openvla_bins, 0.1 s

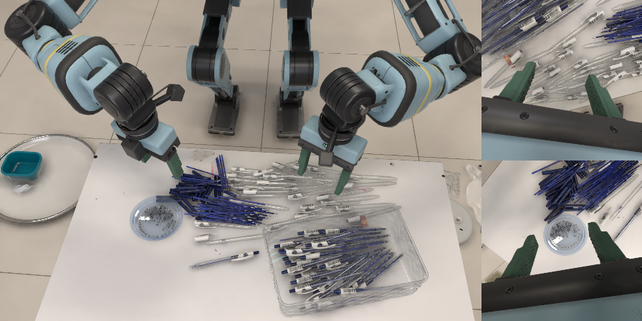R -154 6 966, 15 55 82, 83 38 -41, 71. L 157 34 983, -10 69 72, -83 -45 32, 71. Camera 893, -2 -64 -77

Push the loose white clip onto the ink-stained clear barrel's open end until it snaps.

132 138 128 133 144 140 140 112 135 125 124 138 146 139
